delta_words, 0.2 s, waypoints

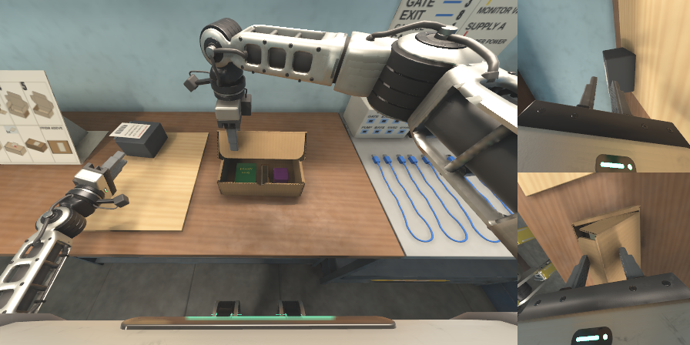R -62 311 360, -1 100 0, 2 0 100, 54. L -418 396 361, 10 7 99, -37 93 -2, 25. Base. Head 0 52. Camera 495, 0 79 62, 100 0 0

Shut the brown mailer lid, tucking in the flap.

R down 1 away 1 tipaway 0 close 1 L left 42 down 6 away 13 tipright 8 B500500500
